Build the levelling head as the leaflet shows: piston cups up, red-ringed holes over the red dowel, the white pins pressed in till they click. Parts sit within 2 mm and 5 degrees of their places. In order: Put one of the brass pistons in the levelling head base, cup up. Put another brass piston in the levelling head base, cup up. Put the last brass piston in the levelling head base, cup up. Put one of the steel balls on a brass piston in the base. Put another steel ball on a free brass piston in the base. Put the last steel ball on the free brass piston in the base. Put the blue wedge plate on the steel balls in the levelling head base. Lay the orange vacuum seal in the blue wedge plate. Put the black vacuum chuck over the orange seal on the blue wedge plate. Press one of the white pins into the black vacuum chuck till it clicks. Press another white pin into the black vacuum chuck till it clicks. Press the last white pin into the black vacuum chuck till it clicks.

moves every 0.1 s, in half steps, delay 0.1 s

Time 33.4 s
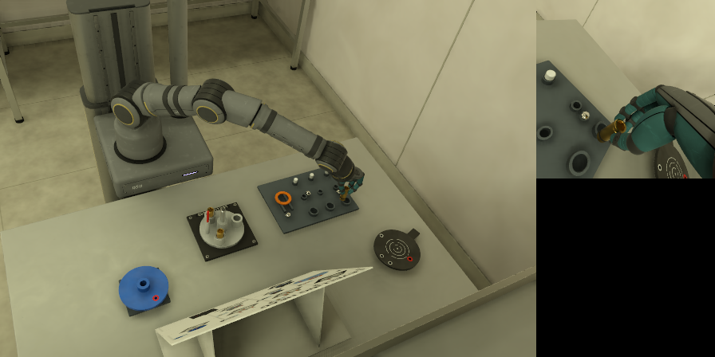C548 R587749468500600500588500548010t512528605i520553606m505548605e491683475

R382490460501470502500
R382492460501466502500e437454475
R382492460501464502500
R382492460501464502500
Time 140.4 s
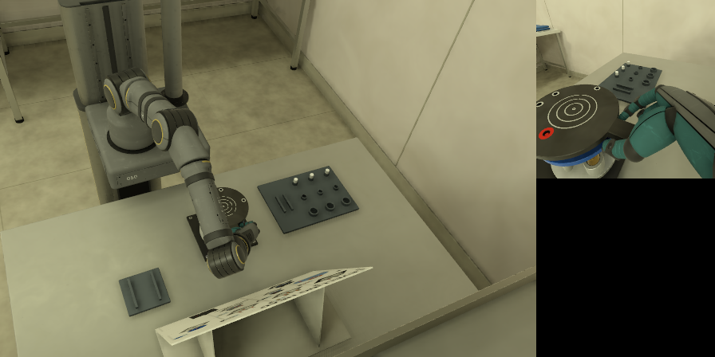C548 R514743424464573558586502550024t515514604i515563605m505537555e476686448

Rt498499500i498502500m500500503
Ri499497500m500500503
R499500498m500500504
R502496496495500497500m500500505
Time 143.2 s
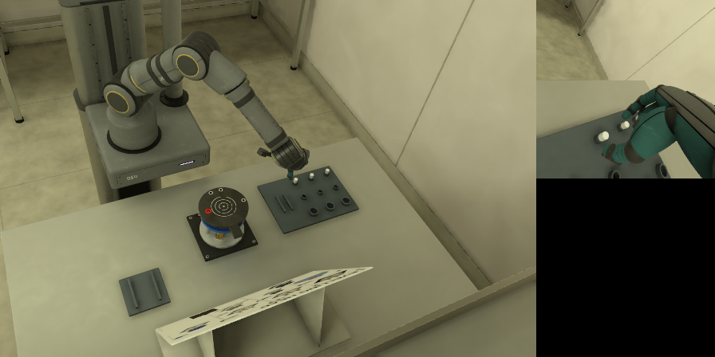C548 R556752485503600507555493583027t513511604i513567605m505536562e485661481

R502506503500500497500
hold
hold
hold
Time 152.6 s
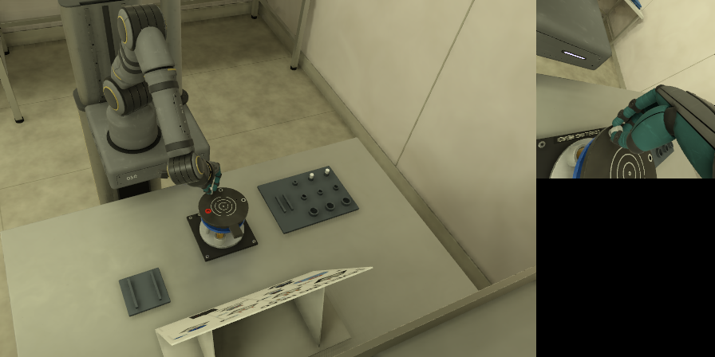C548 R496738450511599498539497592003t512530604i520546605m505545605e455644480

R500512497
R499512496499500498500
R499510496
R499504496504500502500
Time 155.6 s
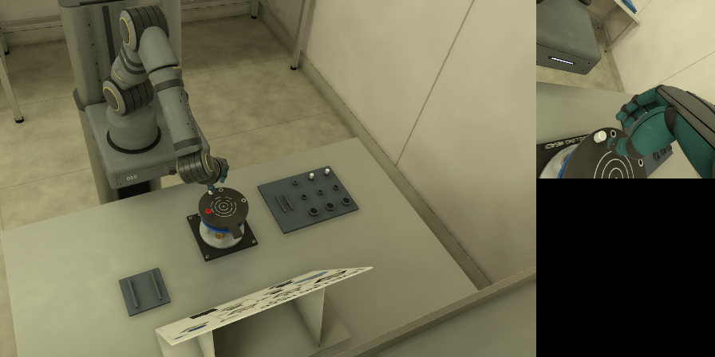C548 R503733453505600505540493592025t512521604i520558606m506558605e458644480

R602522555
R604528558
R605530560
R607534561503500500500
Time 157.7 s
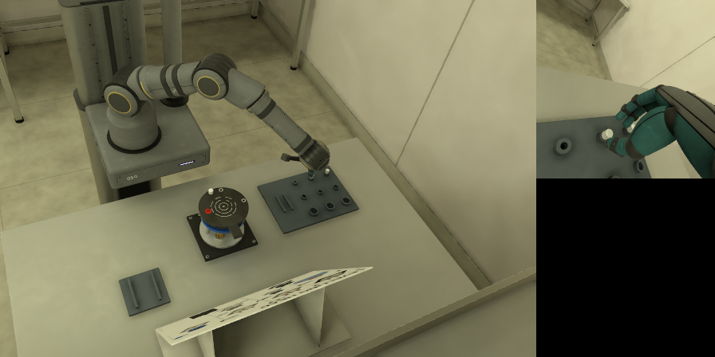C548 R570756491503600507540492591025t512521604i520558606m506558605e495674482

R504520505
R501518502
R500514500
R500512500
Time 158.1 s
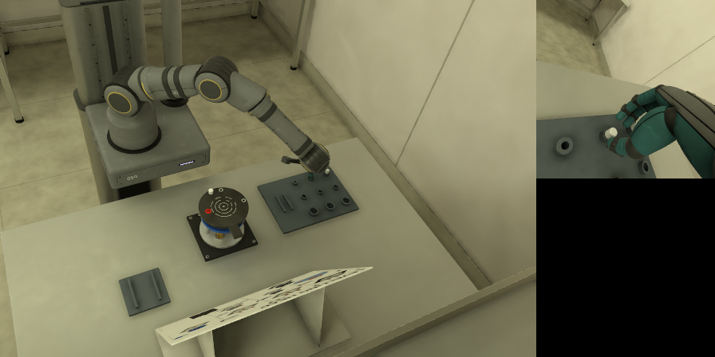C548 R570760491503600507540492591025t512521604i520558606m506558605e496676482

hold
hold
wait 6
R493498498
R489500496
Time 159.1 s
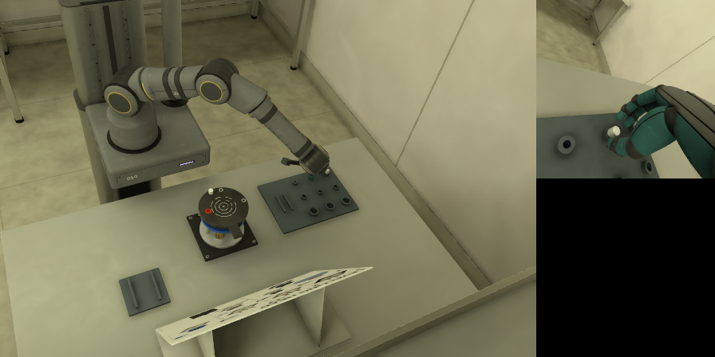C548 R571761491503600507540492591025t512521604i520558606m506558605e497677482

hold
R498500497
hold
hold
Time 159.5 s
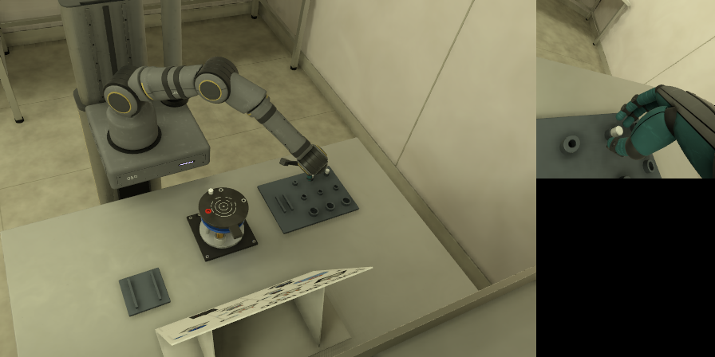C548 R570761491503600507540492591025t512521604i520558606m506558605e496676482

hold
Rt500503500i500495499m500498500
Rt500505500i500493499m500495500
R499498498i500494500
Rt500504500i500496500m500495500
Rt500504500i500496500m500495500
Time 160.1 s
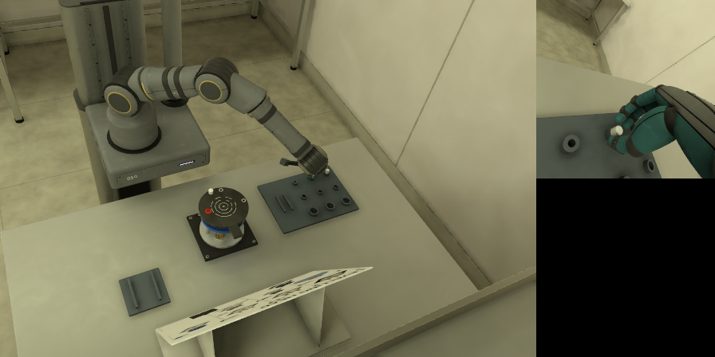C548 R570761491503600507540492591016t512525604i520553605m506554605e496676482

Ri500495500m500495500
Rt500504500i500495500m500495500
Rt500504500i500495500m500495500
Rt500499500i499494500m500495500
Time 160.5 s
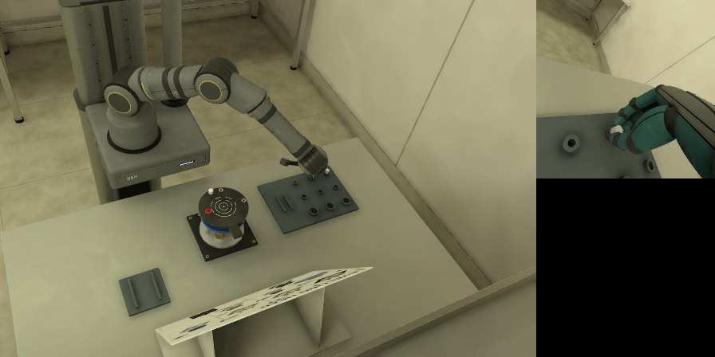C548 R570761491503600507540492591007t512528605i521548606m506548605e496676482

Rt501503499i499498499m500499499
Rt501508497i498497498m499498498
R499498498t502514495i499496497m499497497
R499494498m499496498
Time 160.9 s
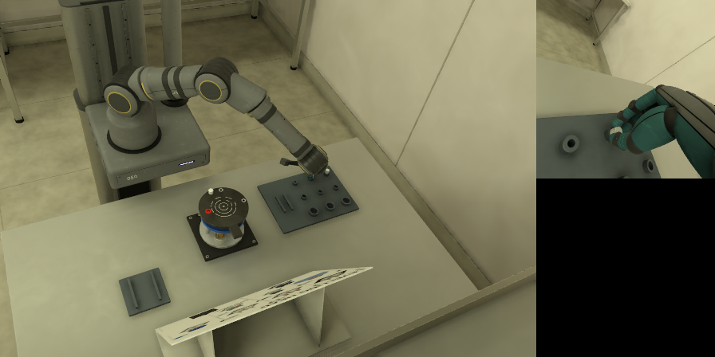C548 R570761491503600507540492591006t513528604i520546606m506547605e496676482

R499482498i499494498m500495498
R494470499t501510497
R479454489
R457444475e466446489
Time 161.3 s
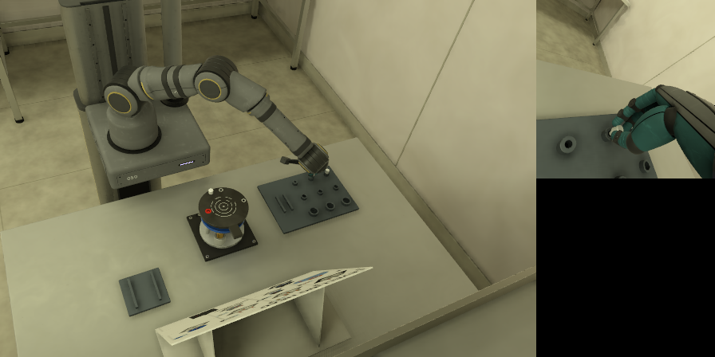C548 R569758491503600507540492591004t513530604i521546605m505547605e495673483

R430444456
R407452443
R394464436501500502500
R388470435
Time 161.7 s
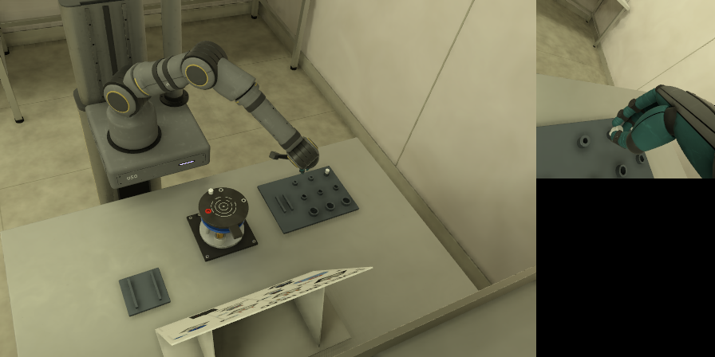C548 R557749483504600507540492591004t513530604i520546605m505547605e485661480

R387470434
R386466432
R384466434
R385468435
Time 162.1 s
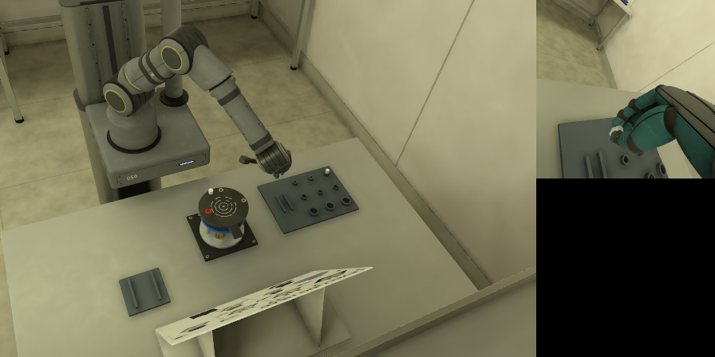C548 R539744473504600507541492591004t513530604i520546605m505547605e476654478

R388468438
R392468440
R401470443
R412476447
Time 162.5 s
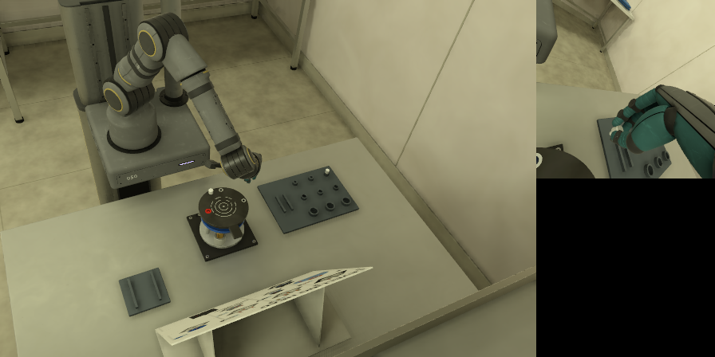C548 R519738462504600507540492591004t513530604i520546605m505547605e466648478

R430482456
R447490468
R464498477
R475504484
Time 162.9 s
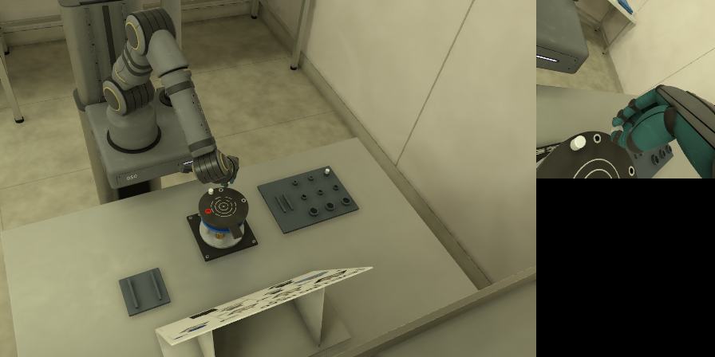C548 R505735454503600508540492591004t513530604i520546605m505547605e460645478

hold
R493502495
hold
hold
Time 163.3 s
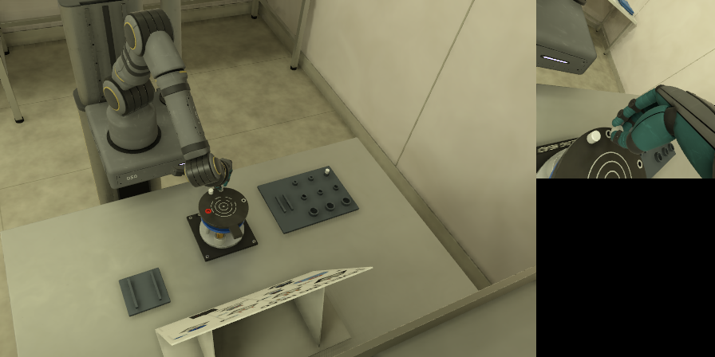C548 R503735452503600508540492591004t513530604i520546605m505547605e460646477

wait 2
R501500502
R501502504
R501504504
R501504502
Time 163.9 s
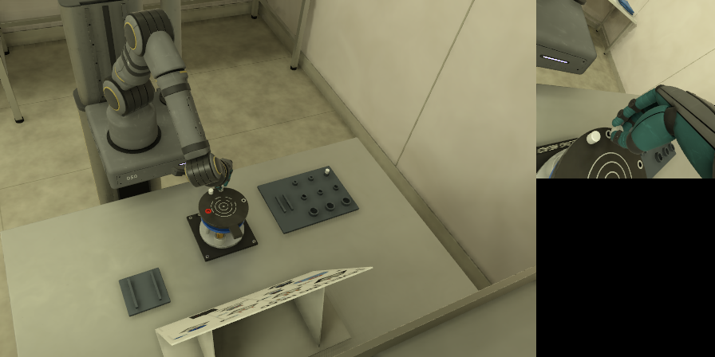C548 R503736453503600508540492591004t513530604i520546605m505547605e460646477

R500504500
R499506498
R499506498t500510497
R499506498
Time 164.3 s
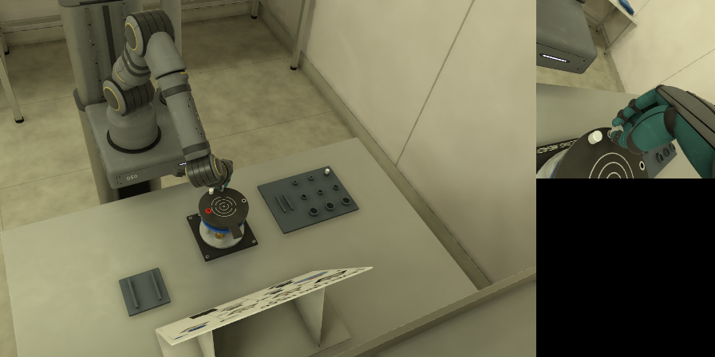C548 R503737453503600508540492591004t513530604i520546605m505547605e460646477

hold
hold
hold
R497504500494500492500
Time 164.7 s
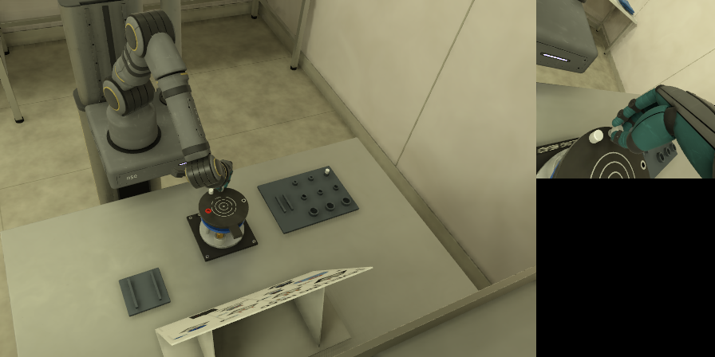C548 R503737453503600508540492591004t512530604i520546605m505547605e461646477

R494508502488500484500
R495510504483500485500
R497512502485500491500
R500514500
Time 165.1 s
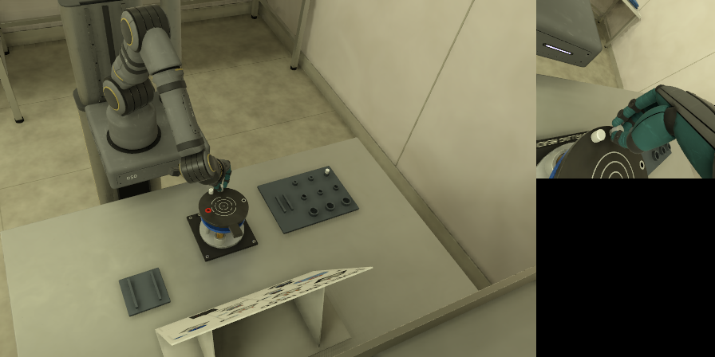C548 R503738453510599500540496592003t512530604i520546605m505547605e458644479

R500514497494500499500
R500512497
hold
R500502497506500501500
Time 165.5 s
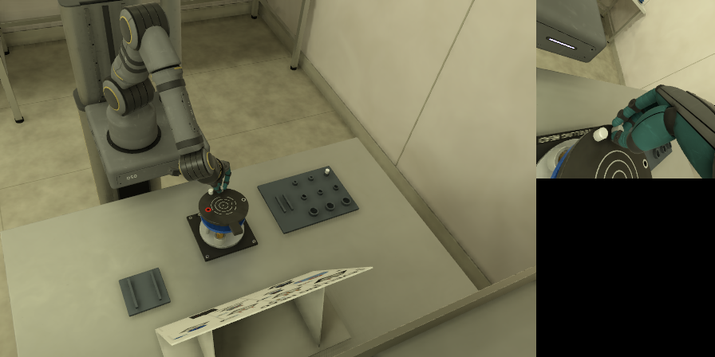C548 R503740453511599497540498592003t512531604i520546605m505547605e457644480

R501498494511500501500
R501494494517500502500
R499494493518500504500
R499496496
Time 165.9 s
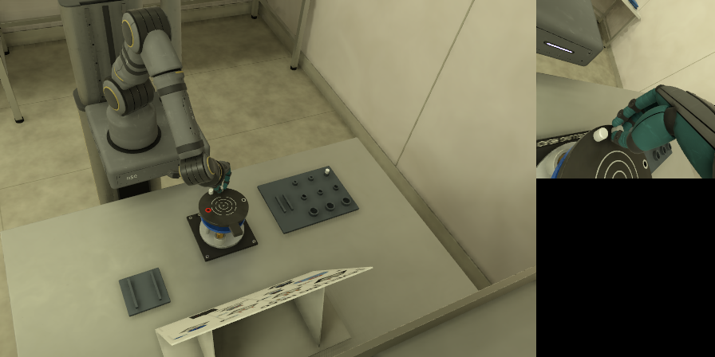C548 R503739453509599505540492591003t512530604i520546605m505547605e459645477

hold
hold
Rt500507498i499496498m500496498
Rt500502499i500499499m500499499
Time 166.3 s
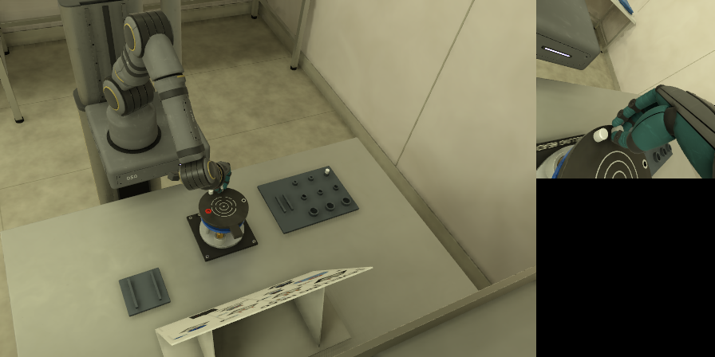C548 R503739453509599507540490591004t512530604i520546605m505547605e460646476

Rt500499500i500501500m500501500
Rt500499500i500501500m500501500
Rt500498500i500502500m500502500
Rt500497500i500503500m500503500
Rt500493500i500508500m500507500
Rt501489500i499510500m500509500
Rt501489501m500507500
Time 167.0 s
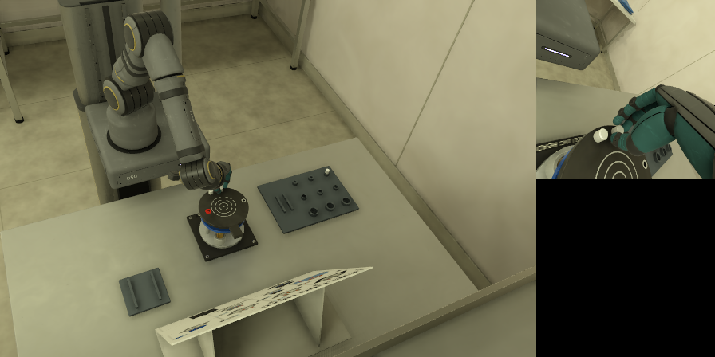C548 R503739453509599508540490591013t512527604i521552605m505553605e460646477

Rt501489501m500503500
R500498497t501491501i500501500
R499486496
R503476498
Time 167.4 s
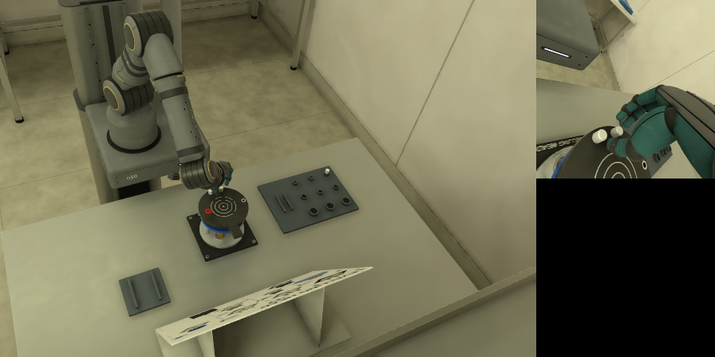C548 R503738453509599507540490591028t513517604i520558605m505558605e460646477

R523470510t500501500
R548476526t500506500
R575492543501502502500
R593510554501504502500t500505500
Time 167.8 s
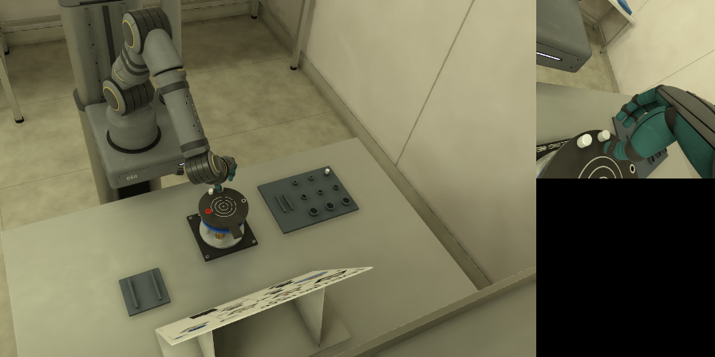C548 R508734455509599507540490591028t513517604i520558605m505558605e460645479

R603524559501506502500
R607528561500508500500
R607526561500508500500
R607524558500508500500
